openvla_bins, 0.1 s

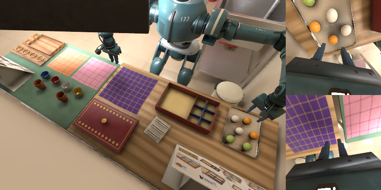R -182 -220 933, 5 53 85, -86 -41 31, 26. L 565 102 728, 5 53 85, -45 -75 49, 50. Base. Camera 785, -5 -53 -85

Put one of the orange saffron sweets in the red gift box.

128 128 128 128 128 128 61 131 129 128 129 132 135 116 128 128 128
